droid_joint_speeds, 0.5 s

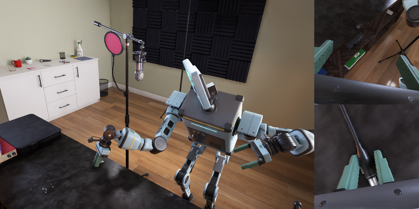R joints 100 -11 48 80 137 93 -18, 678 -451 15, 38 -19 -91, -48 -88 -2, 27. L joints 82 101 -24 132 -42 45 -32, 426 266 238, 43 -75 -50, -86 -50 1, 110. Torso joints 227. Camera 1320 334 855, -78 -47 -41, -54 84 6

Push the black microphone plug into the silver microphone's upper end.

[0.00, 0.00, 0.00, 0.01, 0.00, 0.00, 0.00, 0.81, 0.00, 0.00, 0.00, 0.00, 0.00, 0.00, 0.00, 0.00, 0.000]
